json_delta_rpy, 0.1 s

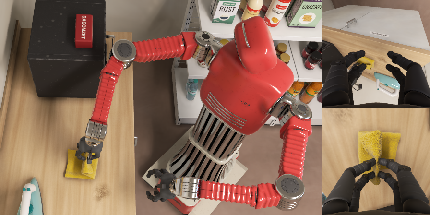R 651 -304 972, 12 -14 -98, 66 -73 19, 3, tips 18 -6 146, 18 13 146, -18 10 147, -18 -8 146. L 575 -5 1041, 8 -56 -82, 68 64 -37, 51, tips 18 33 147, 18 -33 146, -18 -33 147, -18 33 147. Camera 1056 230 2513, -45 -26 -86, -66 74 12

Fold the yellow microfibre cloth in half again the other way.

{"right": {"position": {"x": 1.3, "y": -3.6, "z": -5.3}, "rotation": {"roll": -0.3, "pitch": -0.3, "yaw": 0.0}, "grip": 0.00}}
